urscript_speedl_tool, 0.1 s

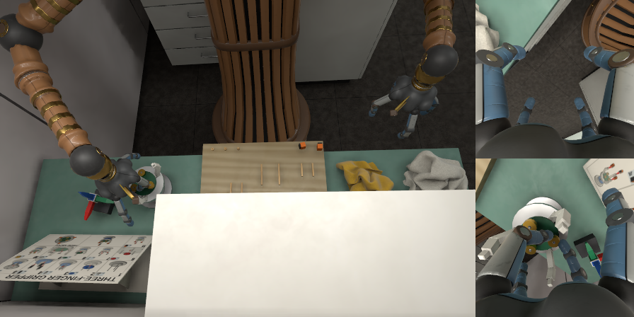R -462 991 260, 0 100 -1, -100 0 -2, 15, tips 0 -18 177, 118 0 176, 7 17 177, -117 0 176. L 456 1016 514, 0 100 0, -100 0 2, 150, tips 0 85 179, 85 0 179, 0 -84 179, -84 0 179. Base. Camera 1125, -10 94 34, 99 10 0

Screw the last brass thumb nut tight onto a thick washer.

speedl(in_tool([0.000, 0.000, 0.000, 0.00, 0.00, 0.00]), a=5) # right
rq_move(253) # right
set_thumb([-0.010, -0.091, 0.050]) # right
set_index([0.020, 0.000, -0.017]) # right
set_middle([0.041, 0.140, 0.090]) # right
set_ring([-0.016, 0.000, -0.011]) # right
speedl(in_tool([0.000, 0.000, 0.000, 0.00, 0.00, 0.00]), a=5) # left
rq_move(59) # left
set_thumb([0.000, 0.000, 0.000]) # left
set_index([0.000, 0.000, 0.000]) # left
set_middle([0.000, 0.000, 0.000]) # left
set_ring([0.000, 0.000, 0.000]) # left
set_base([0.001, 0.000, -0.01])
